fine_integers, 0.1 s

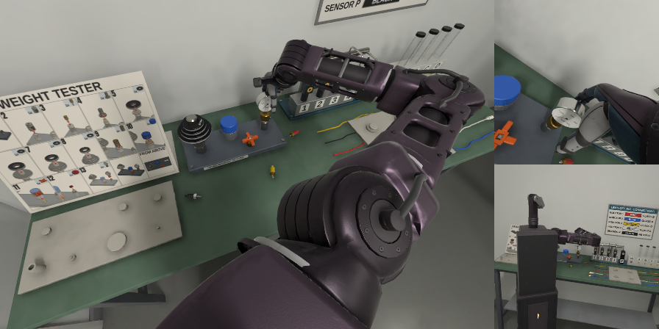R 373 -494 153, 1 0 -100, 77 -63 1, 74, tips 13 -4 104, 20 83 106, 5 83 105, -8 34 54, -18 33 50. Base. Head -50 56. Camera 95 -58 568, 36 -42 -83, -77 -64 0
37279,-49410,15278,28336,13442,112,7443,1271,-414,10436,2038,8284,10563,489,8293,10530,-837,3417,5443,-1810,3324,4951,0,0,0,-8715,9831

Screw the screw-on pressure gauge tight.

36951,-49423,15264,28339,13480,-30,7469,1291,-437,10421,2036,8300,10516,505,8327,10517,-836,3409,5513,-1804,3324,4985,1,-3,-2,-8710,9832
